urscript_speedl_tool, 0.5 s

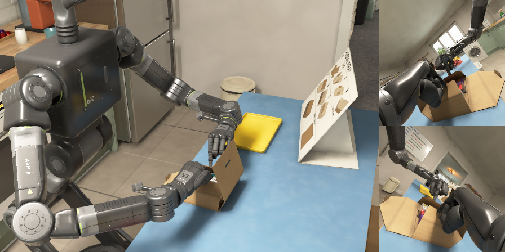R 6 800 1068, 39 71 59, 38 -71 59, 0, tips 21 44 81, 17 48 125, 6 43 74, -10 40 66, -22 38 60. L 44 799 1153, -21 71 -67, 21 70 68, 0, tips 21 -44 80, 17 -48 125, 6 -44 74, -10 -40 66, -22 -38 59. Base. Camera 869, -2 50 87, 100 3 0

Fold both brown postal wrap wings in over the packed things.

speedl(in_tool([-0.015, -0.046, -0.082, -0.13, -0.01, 0.00]), a=5) # right
rq_move(255) # right
set_thumb([0.000, 0.000, 0.000]) # right
set_index([0.000, 0.000, 0.000]) # right
set_middle([0.000, 0.000, 0.000]) # right
set_ring([0.000, 0.000, 0.000]) # right
set_little([0.000, 0.000, 0.000]) # right
speedl(in_tool([-0.015, 0.047, -0.082, 0.12, -0.01, 0.00]), a=5) # left
rq_move(255) # left
set_thumb([0.000, 0.000, 0.000]) # left
set_index([0.000, 0.000, 0.000]) # left
set_middle([0.000, 0.000, 0.000]) # left
set_ring([0.000, 0.000, 0.000]) # left
set_little([0.000, 0.000, 0.000]) # left
set_base([0.000, 0.000, 0.000])
